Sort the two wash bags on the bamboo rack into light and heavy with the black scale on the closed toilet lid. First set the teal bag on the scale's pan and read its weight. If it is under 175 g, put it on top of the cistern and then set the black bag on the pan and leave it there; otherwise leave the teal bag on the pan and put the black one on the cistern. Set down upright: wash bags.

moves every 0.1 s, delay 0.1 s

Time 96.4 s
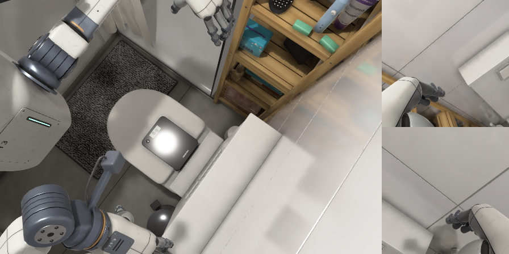C581 R477647230500600500581500441096t515488623i521606624m504606625r487607622l472604602e409621201 L504645335501600500420500560096t515512623i521394624m504394625r487393622l472396602e463654375

hold
R500502500 L500502500
R500507500e500507500 L500507500e500507500
R500514500e500515500 L500514500e501515500
R500521500e500520500 L500521500e500521500
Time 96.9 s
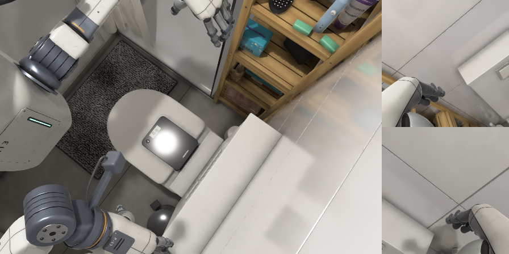C581 R477649230501600500581500441096t515488623i521606624m504606625r487607622l472604602e409622201 L504648335501600500420500560096t515512623i521394624m504394625r487393622l472396602e463655375

R500526500e500523499 L500526500e498524501
R500525500e500523499 L500525500e498524501
R500523500e500522500 L500523500e499522500
R500522500e500522500 L500522500e500522500
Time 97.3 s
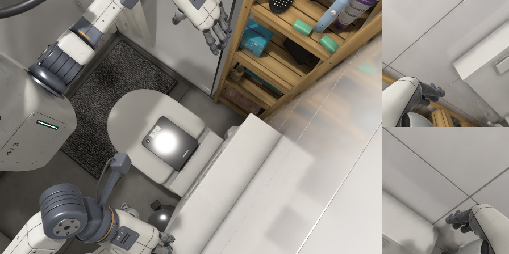C581 R477660230501600500581500441096t515488623i521606624m504606625r487607622l472604602e409631201 L504658335501600500420500560096t515512623i521394624m504394625r487393622l472396602e462665375

R500521500e500522500 L500521500e500521500
R500520500e500521500 L500520500e500521500
R500521500e500521500 L500521500e500521500
R500521500e500521500 L500521500e500521500
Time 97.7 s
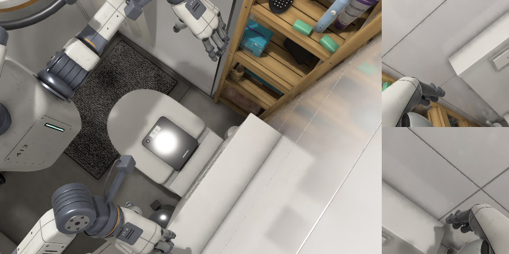C581 R477669230501600500581500441096t515488623i521606624m504606625r487607622l472604602e409641201 L504668335501600500420500560096t515512623i521394624m504394625r487393622l472396602e462675375

R500520500e500521500 L500520500e500521500
R500518500e500520501 L500518500e501519499
R500514500e500517502 L500513500e503515498
L500507500e502508497
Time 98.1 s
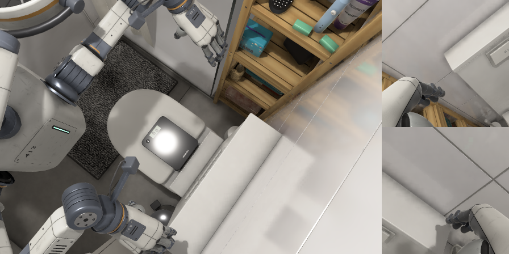C581 R477678230500600500581500441096t515488623i521606624m504606625r487607622l472604602e409650201 L504676335501600500420500560096t515512623i521394624m504394625r487393622l472396602e462684375

hold
L500500500
hold
hold
R500501500 L506520507497497494500
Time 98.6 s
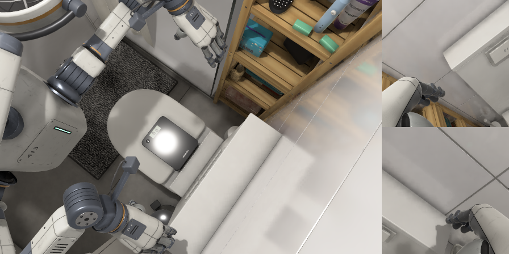C581 R477678230500600500581500441096t515488623i521606624m504606625r487607622l472604602e409652201 L504677335501600500420500560096t515512623i521394624m504394625r487393622l472396602e463686375

L512540514494495487500
L516548516493493484500
L518545514494491484500e458551505
L520544512495489483500e456547499
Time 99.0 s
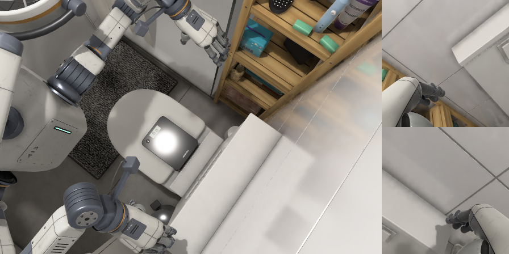C581 R477678230500600500581500441096t515488623i521606624m504606625r487607622l472604602e409652201 L509690340516599495417517553096t515512623i521394624m504394625r487393622l472396602e453702379

L523544511496487483500
L526541509498484484500
L528537506500482485500
L529532503501479488500
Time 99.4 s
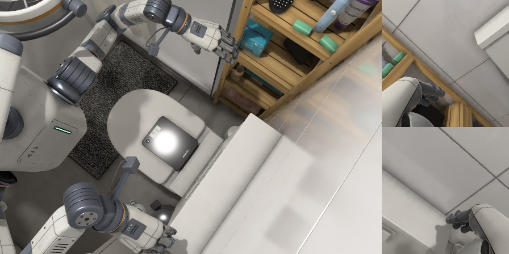C581 R477678230500600500581500441096t515488623i521606624m504606625r487607622l472604602e409652201 L520709345541591496415539535096t515512623i521394624m504394625r487393622l472396602e436720376

L529526501503478491500
L529519499505477494500
L529514497505476498500
L527508496505476502500
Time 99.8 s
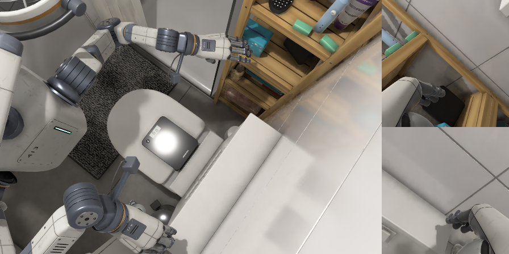C581 R477678230501600500581500441096t515488623i521606624m504606625r487607622l472604602e409652201 L532721346551584515414550511096t515512623i521394624m504394625r487393622l472396602e436727371

L524503496505477506500
L519500496504478509500e553472490
L516498497503480512500e549463491
L512497499502484513500e540459493
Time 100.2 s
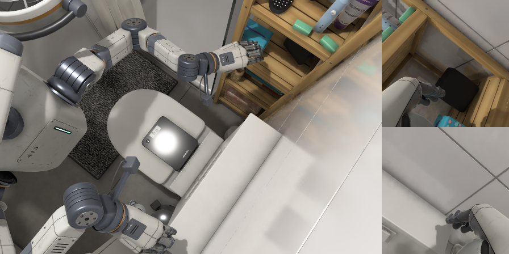C581 R477678230501600500581500441096t515488623i521606624m504606625r487607622l472604602e409652201 L542723345536586536411543484096t515512623i521394624m504394625r487393622l472396602e458719367

L508496502500486512500e530470489
L505497501499489511500e523487483
L503498499499494507500e513497487
hold
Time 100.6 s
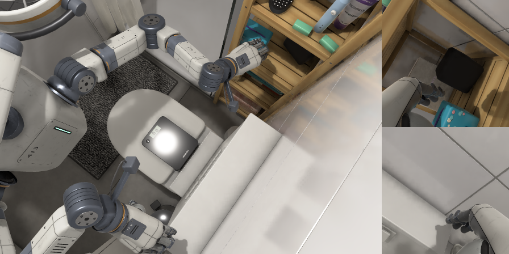C581 R477678230501600500581500441096t515488623i521606624m504606625r487607622l472604602e409652201 L545722346511590542411528464096t515512623i521394624m504394625r487393622l472396602e472707362

hold
hold
hold
L502501502500499500500
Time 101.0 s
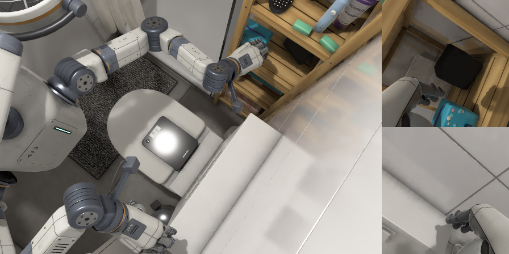C581 R477678230500600500581500441096t515488623i521606624m504606625r487607622l472604602e409652201 L545722345508590542411526463096t515512623i521394624m504394625r487393622l472396602e473707360

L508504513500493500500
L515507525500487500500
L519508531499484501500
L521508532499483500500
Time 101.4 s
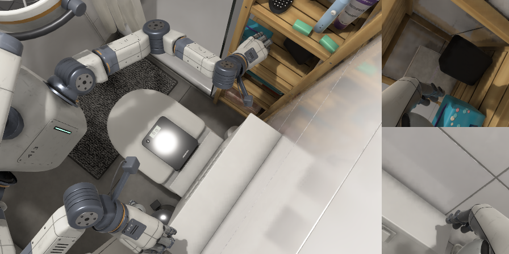C581 R477678230500600500581500441096t515488623i521606624m504606625r487607622l472604602e409652201 L549724353502590543416525451096t515512623i521394624m504394625r487393622l472396602e474708359

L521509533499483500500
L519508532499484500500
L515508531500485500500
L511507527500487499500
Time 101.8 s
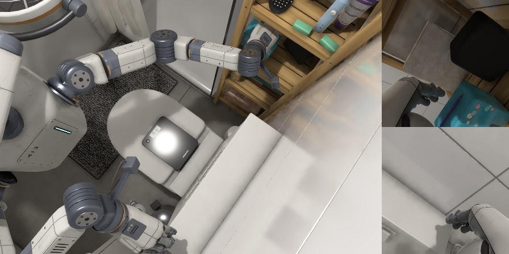C581 R477678230501600500581500441096t515488623i521606624m504606625r487607622l472604602e409652201 L557728367490591540431523431096t515512623i521394624m504394625r487393622l472396602e480707350

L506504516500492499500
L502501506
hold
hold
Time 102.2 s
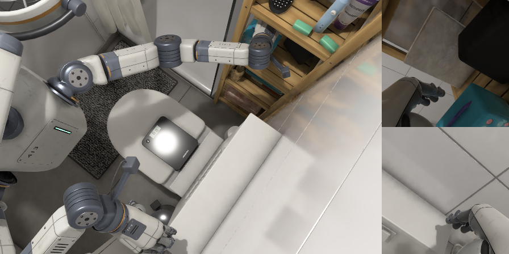C581 R477678230501600500581500441096t515488623i521606624m504606625r487607622l472604602e409652201 L558730373487591539438523425096t515512623i521394624m504394625r487393622l472396602e483704345

L505507505498500503500
L509514509496499506500
L508517506496500507500
L504517502496501506500
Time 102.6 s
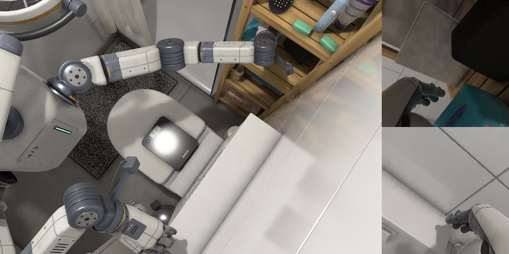C581 R477678230500600500581500441096t515488623i521606624m504606625r487607622l472604602e409652201 L560734375481592535438516424096t515512623i521394624m504394625r487393622l472396602e486702342

L501515501496500504500
L500513502496500503500
L500507501
L500502500
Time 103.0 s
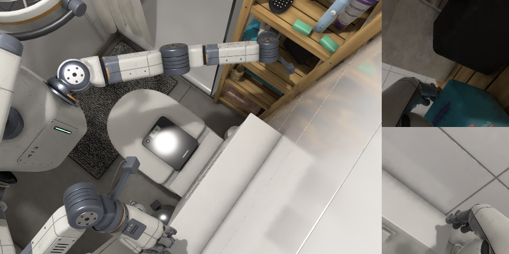C581 R477678230500600500581500441096t515488623i521606624m504606625r487607622l472604602e409652201 L560740375475592530436508423096t515512623i521394624m504394625r487393622l472396602e488697336

hold
hold
Lt500489501m500512500r500512500l500509504
hold
Lt500487501m500512500r500511500l500506503
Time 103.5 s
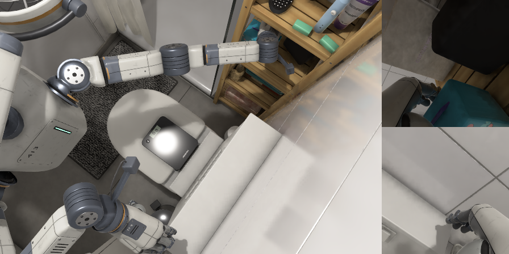C581 R477678230500600500581500441096t515488623i521606624m504606625r487607622l472604602e409652201 L560740375475592530436508423096t515509624i521394624m504397625r488397622l472398604e488697336

Lt500488500m500512500r500512500l501508503
Lt500488500m500512500r500512500l501519503
Lt500501500m500512500r500512500l500518502
Lt500488500i500507502m500501499r500495500l500493498
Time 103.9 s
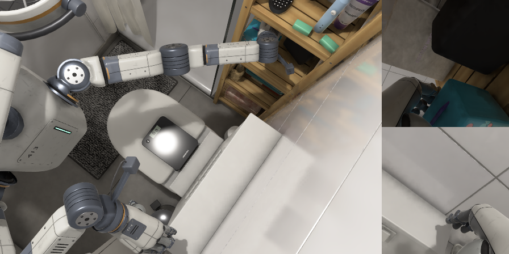C581 R477678230500600500581500441096t515488623i521606624m504606625r487607622l472604602e409652201 L560740375475592530436508423079t515497624i521394624m504412626r487412622l473413609e488697336

Lt499471498i500512503m500500499r500490500l501486498
Lt500461496i499516504m500503499l501490499
Lt501469496m500510499r500501500
Lt502469495i500516503m500515498l500503501
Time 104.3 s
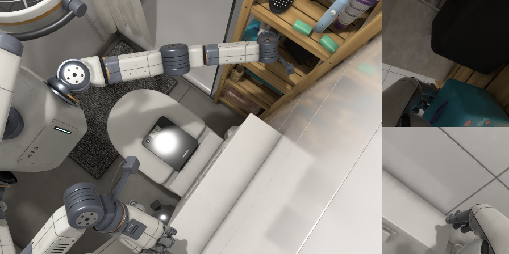C581 R477678230500600500581500441096t515488623i521606624m504606625r487607622l472604602e409652201 L560740375475592530436508423071t515491625i521400626m504411625r487407622l473405607e488697336

Li500517503l500502501
Li500513502m501511499r500504500l499503501
Lt502471494i499508501
L500498500t502468493i499509500m501514498r500504500
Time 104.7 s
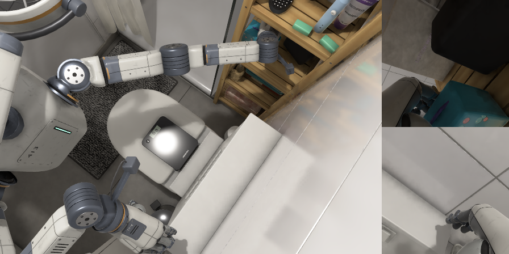C581 R477678230500600500581500441096t515488623i521606624m504606625r487607622l472604602e409652201 L560740375475592530436508423060t515487625i521408628m504416625r487411622l473410609e488697336

L500494499501500499500i500511499m500515498r500504500l500501500
L500491497501501499500t502470492m500517497r500504500l500502500
L500490494501503499500t501471492i500507499m500519497r500504499
L500492494501503499500t501471492i500508499m500520497r500504499l500502500
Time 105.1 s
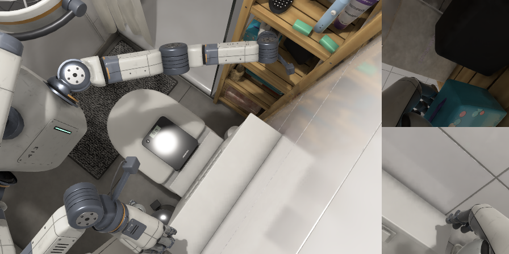C581 R477678230500600500581500441096t515488623i521606624m504606625r487607622l472604602e409652201 L561738375476592531436509424051t516482624i521415627m504417625r487416622l473413609e488698337

hold
L499499499r500504500
hold
Lt499473492r500504500l500501500
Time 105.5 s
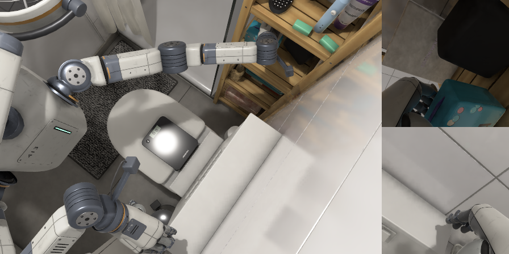C581 R477678230500600500581500441096t515488623i521606624m504606625r487607622l472604602e409652201 L561736373478592533434510426047t517480624i520416626m503419626r487419621l473415609e487700339

L502499494500502500500
L506499483500506501500
L506499473498511501500
L502496466496514500500
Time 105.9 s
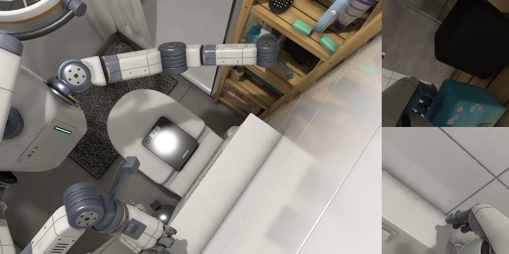C581 R477678230500600500581500441096t515488623i521606624m504606625r487607622l472604602e409652201 L562736370478592533431510428046t517479624i520417626m503419626r487420621l473416609e487700338

L492494466494515500500t497474493m501517496l500501500
L480494471492514500500e483516529
L472494476492514500500
L467499480494515500500e475507539
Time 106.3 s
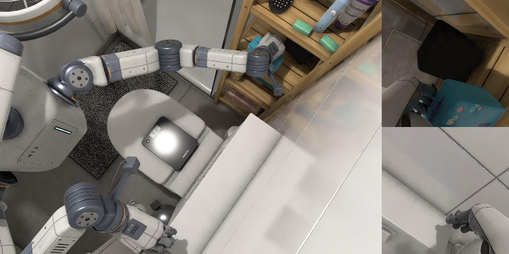C581 R477679230500600500581500441096t515488623i521606624m504606625r487607622l472604602e409652201 L559734356486595529417505444046t516479624i520417626m503419626r487420622l473416609e482707345

L464505481496515500500e473500540
L462511480498514501500
L463519479501514501500
L464525478503513500500
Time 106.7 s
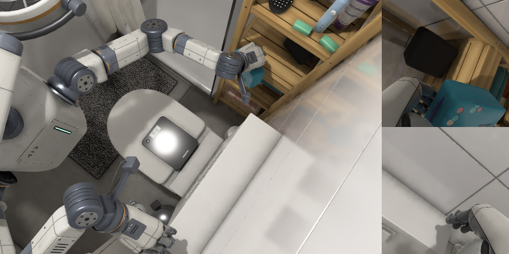C581 R477678230500600500581500441096t515488623i521606624m504606625r487607622l472604602e409652201 L545736347493596526407503463046t516479624i520417626m503419626r487420622l473417609e471709361

L464530476503511500500t497474492i501505500r501504500l500501500
L466533475504509500500
L468535474504507500500
L470535474503504500500
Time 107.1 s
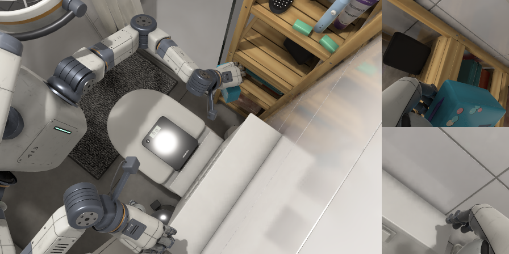C581 R477678230500600500581500441096t515488623i521606624m504606625r487607622l472604602e409652201 L529749336499595532402505481046t515479624i521417626m503419626r487419622l473417609e462716367

L470536472503503500500
L472535471503502500500
L472535471503501501500
L472535471502501501500
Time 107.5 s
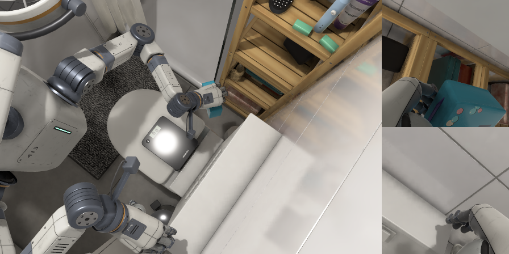C581 R477678230500600500581500441096t515488623i521606624m504606625r487607622l472604602e409652201 L517764325501593537401507487046t515479624i521417626m503419626r488419622l473418609e458725363

L472534471502501501500
L471534471
L470533471501501501500
L469533470
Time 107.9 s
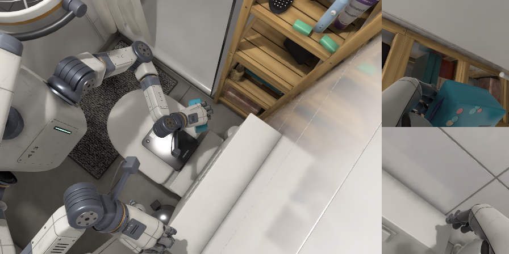C581 R477678230500600500581500441096t515488623i521606624m504606625r487607622l472604602e409652201 L504780312500591540401506488046t515479624i521417626m504419626r488419622l473418609e454736353

L469532470501502501500
L469531472
L469533472500502500500
L471534474499502500500
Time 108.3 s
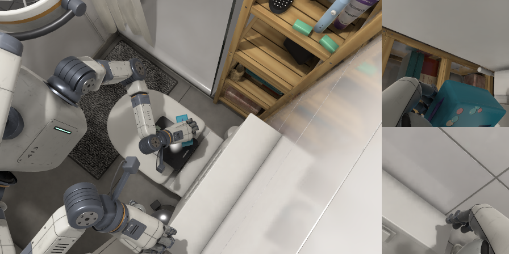C581 R477678230500600500581500441096t515488623i521606624m504606625r487607622l472604602e409652201 L490794300500591542401505490046t515479624i521417626m504419626r488419622l473418609e447744342

L475534478499502500500
L481534483
L488532489500501500500
L493528493
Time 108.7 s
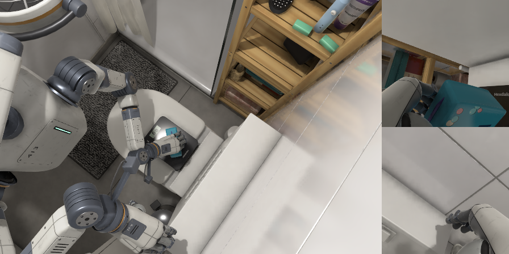C581 R477678230500600500581500441096t515488623i521606624m504606625r487607622l472604602e409652201 L479809290502591542400505493046t515479624i521417626m504419626r488419622l473418609e440749333

L497516497
hold
hold
hold
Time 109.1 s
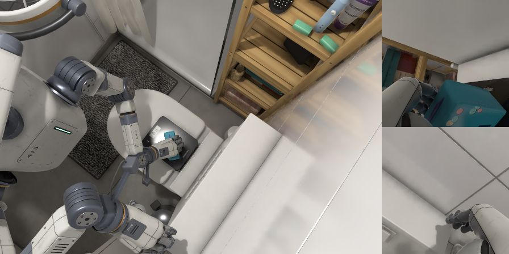C581 R477678230500600500581500441096t515488623i521606624m504606625r487607622l472604602e409652201 L477817288502591542400505494046t515479624i521417626m504419626r488419622l473418609e438750329

L499506501
L498512503
L498512503
L498509502
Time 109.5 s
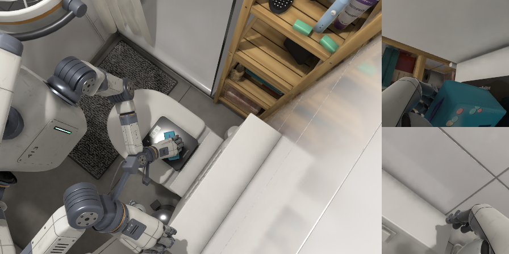C581 R477678230500600500581500441096t515488623i521606624m504606625r487607622l472604602e409652201 L476819289502591542400505494046t515479624i521417626m504419626r488419622l473418609e437751329

L499506501
L499504501
L500502500
hold
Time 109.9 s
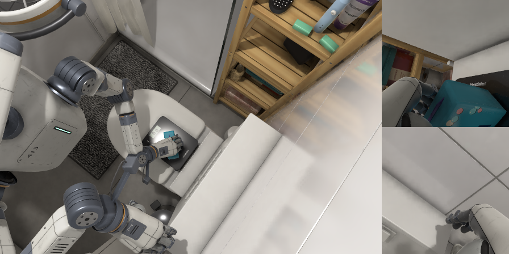C581 R477678230500600500581500441096t515488623i521606624m504606625r487607622l472604602e409652201 L476823290502591542400505494046t515479624i521417626m504419626r488419622l473418609e437751329

hold
hold
L500502500t499487498i500502500m501509499r500502500
L500504500t501500500i500499500m500501500r500501500
Lt500502500i500498500m500498500r500498500l500498500
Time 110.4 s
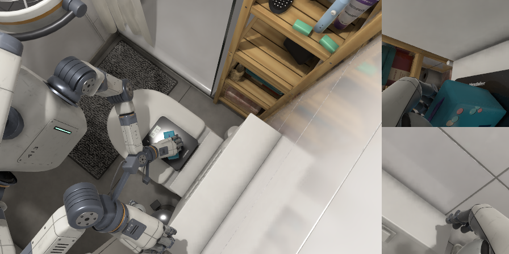C581 R477678230500600500581500441096t515488623i521606624m504606625r487607622l472604602e409652201 L476823290502591542400505494046t515480624i521417626m504419626r488419622l473418609e437751328

Lt500503500i500496500m500496500r500495500l500497500
L500502500500500500500t500514500i500489500m500490500r500491500l500490498
Lt500527499i500484499m500483500r500479500l499482494
Lt501529497i500484498m500478499r500483500l499483493
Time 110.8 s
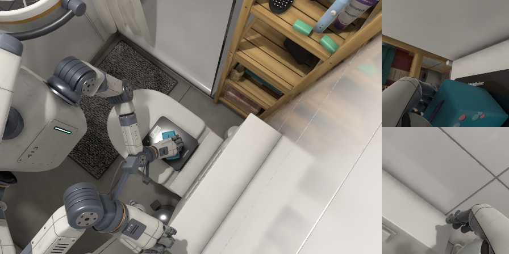C581 R477678230500600500581500441096t515488623i521606624m504606625r487607622l472604602e409652201 L476824290502591542400505494060t515488625i521411627m503414626r487414622l473413609e436751328

Lt500516497m501486499
Lt500504499i500495498r500494499
Li500498499
hold
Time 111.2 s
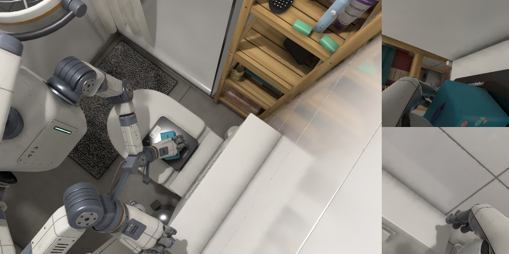C581 R477678230500600500581500441096t515488623i521606624m504606625r487607622l472604602e409652201 L476824290502591542400505494096t515514622i521395624m504394625r487396622l473398604e436751328

Lt500499500
Li501496498
Li501495498
hold
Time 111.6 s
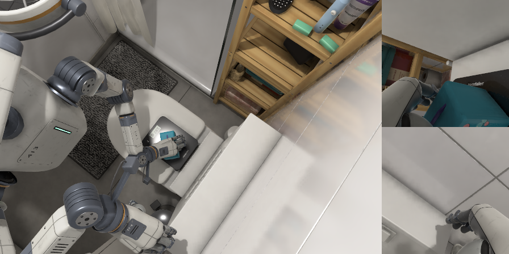C581 R477678230500600500581500441096t515488623i521606624m504606625r487607622l472604602e409652201 L476824290502591542400505494096t515512623i521397625m504394625r487393621l473398604e436751328

Li500495498
Li500495498
Li500495498
Li500497499
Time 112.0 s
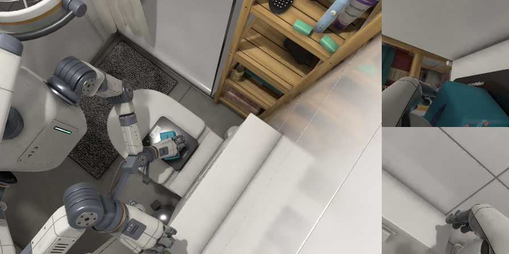C581 R477678230500600500581500441096t515488623i521606624m504606625r487607622l472604602e409652201 L476824290502591542400505494096t515512623i521395624m504394625r487393621l473398604e436751328

hold
Li500499500
Li500502500
Li500502501
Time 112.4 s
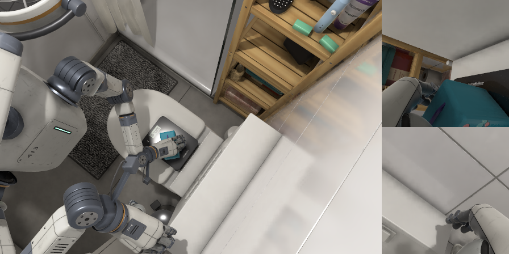C581 R477678230500600500581500441096t515488623i521606624m504606625r487607622l472604602e409652201 L476824290502591542400505494096t515512623i521392623m504394625r487393621l472398604e436751328

hold
hold
hold
hold
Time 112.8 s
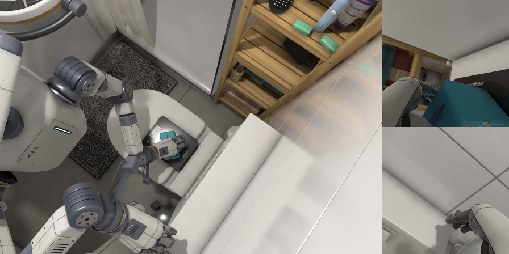C581 R477678230500600500581500441096t515488623i521606624m504606625r487607622l472604602e409652201 L476824290502591542400505494096t515512623i521393624m504394625r487393621l472398603e436751328

Li500501500
hold
hold
hold
